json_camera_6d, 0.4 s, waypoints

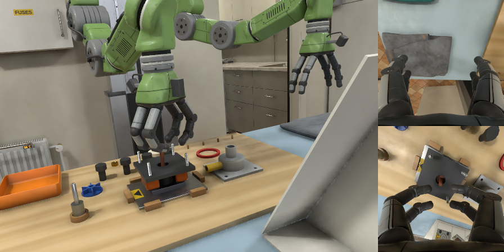R -42 43 553, 9 96 25, 63 -25 74, 31, tips 18 -23 131, 18 24 131, -18 24 131, -18 -24 131. L 376 -119 833, 9 96 25, -91 18 -38, 126, tips 18 74 147, 18 -74 147, -18 -74 147, -18 74 147. Base. Camera 280, -9 -96 -25
{"right": {"position": [-0.042, 0.043, 0.553], "rotation": [-0.774, -0.093, 0.626, 0.627, -0.253, 0.737], "gripper": 0.031, "thumb": [0.018, -0.023, 0.131], "index": [0.018, 0.024, 0.131], "middle": [-0.018, 0.024, 0.131], "ring": [-0.018, -0.024, 0.131]}, "left": {"position": [0.376, -0.119, 0.833], "rotation": [0.408, 0.195, -0.892, -0.909, 0.181, -0.376], "gripper": 0.126, "thumb": [0.018, 0.074, 0.147], "index": [0.018, -0.074, 0.147], "middle": [-0.018, -0.074, 0.147], "ring": [-0.018, 0.074, 0.147]}, "base": [0.000, 0.000, 0.000]}

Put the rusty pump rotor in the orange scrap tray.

{"right": {"position": [-0.041, 0.061, 0.558], "rotation": [-0.773, -0.091, 0.628, 0.628, -0.252, 0.737], "gripper": 0.013, "thumb": [0.018, -0.014, 0.127], "index": [0.018, 0.008, 0.124], "middle": [-0.018, 0.008, 0.124], "ring": [-0.018, -0.008, 0.124]}, "left": {"position": [0.376, -0.119, 0.833], "rotation": [0.408, 0.195, -0.892, -0.908, 0.182, -0.376], "gripper": 0.126, "thumb": [0.018, 0.074, 0.147], "index": [0.018, -0.074, 0.147], "middle": [-0.018, -0.074, 0.147], "ring": [-0.018, 0.074, 0.147]}, "base": [0.000, 0.000, 0.000]}
